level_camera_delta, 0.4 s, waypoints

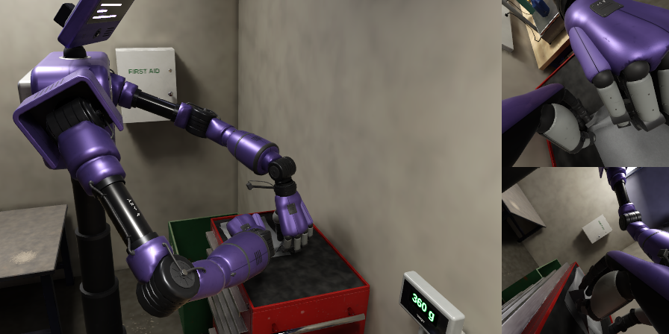R -17 940 1506, 10 82 57, -45 -47 76, 23, tips 26 57 218, 37 106 219, 7 107 220, -22 107 213, -48 110 191. L 149 939 1552, -5 88 48, -38 -46 80, 22, tips 26 -57 218, 37 -106 220, 7 -106 219, -22 -107 213, -48 -110 191. Camera 1049, 1 36 93, 100 -1 0

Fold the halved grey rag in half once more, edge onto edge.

R509491474484500506502t500496500i500504500m500504500r500505500l500505500 L508492474487500495502t500504500i500496500m500496500r500496500l500496500
